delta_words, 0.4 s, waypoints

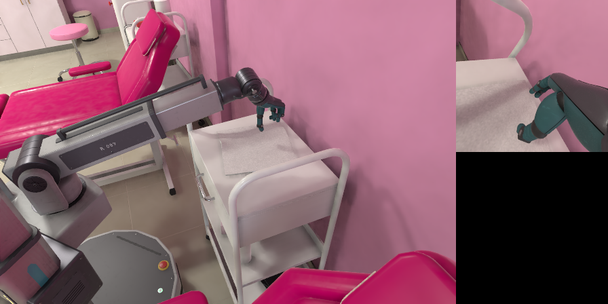R 108 629 921, 3 100 -7, 70 3 71, 68, tips 15 6 122, 24 89 123, 6 89 123, -9 31 78, -18 32 70. Camera 1453, -4 63 77, 100 7 0

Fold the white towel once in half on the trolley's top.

R left 34 up 3 near 37 tipaway 2 cw 20 open 1t501499500i500500500m500500500r500500500l500500501
